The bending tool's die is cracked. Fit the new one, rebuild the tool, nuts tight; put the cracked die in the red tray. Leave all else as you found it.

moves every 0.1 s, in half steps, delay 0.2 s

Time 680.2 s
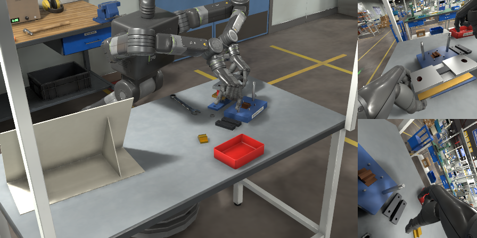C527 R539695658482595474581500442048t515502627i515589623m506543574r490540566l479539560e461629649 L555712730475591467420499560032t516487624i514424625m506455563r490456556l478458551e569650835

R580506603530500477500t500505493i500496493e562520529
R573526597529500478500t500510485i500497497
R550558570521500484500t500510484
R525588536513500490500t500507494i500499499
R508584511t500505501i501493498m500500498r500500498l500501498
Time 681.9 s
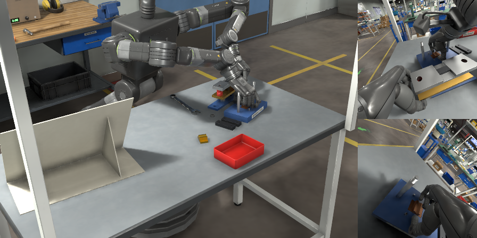C527 R560716685500600501581500442027t516518606i517576607m506544575r490540566l479539560e479644656 L556712730475591467420499560032t516487624i514424625m506455563r490457556l478458551e569650835

Ri500495500
Ri501495500
Ri501495500
Rt501501500i501495500
Rt501503500i500498500
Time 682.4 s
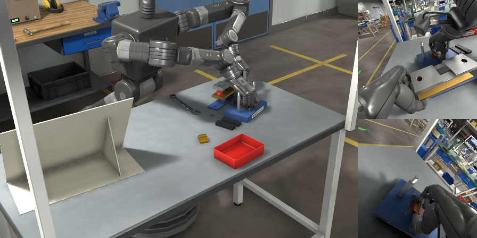C527 R560716685500600501581500442018t516523606i517569607m506544575r490540566l479539560e478644656 L556712730475591467420499560032t516487624i514424625m506455563r490456556l478458551e569650835

Rt501504500i500501500
R497498500t500501499i500498499m500500499l500500499
R497496500t500504498i501494498m500500497r500500497l500500498
R499494498t500507497i501490496l501500497
R497488500t500508498m500500497r500500497
R497484500t501509497i502490496m500500497r500500497l501501497
R497482500m500500497r500500497
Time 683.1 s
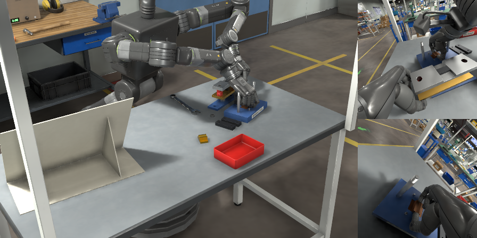C527 R560716685500600501581500442015t517525606i517566607m506544572r490540564l479539558e478643656 L556712730475591467420499560032t516487624i514424625m506455563r490457556l478458551e569650835

R497480500m500500497r500500497l500500498
R497478500m500500497r500500497l500500498
R497476500
R497462500m500500497r500501497l500501498
R496438501e490466503
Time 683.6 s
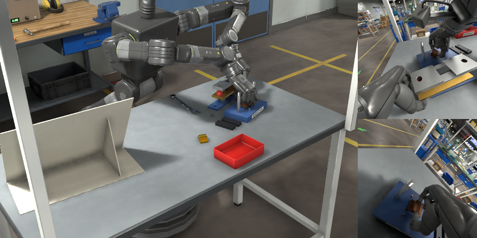C527 R560712685500600501581500442014t517526607i518566608m506544567r490540560l479540554e478642655 L556712730475591467420499560032t516487624i514424625m506455563r490457556l478458551e569650835

R496408498m500500497l500501498e485448506
R494386495m500501498r499501499e477444502 Lt501488499i502512498
R477390470e460454490
R452424433e431474465
R432458403t499508497r500502499e409490449 Lt501486498
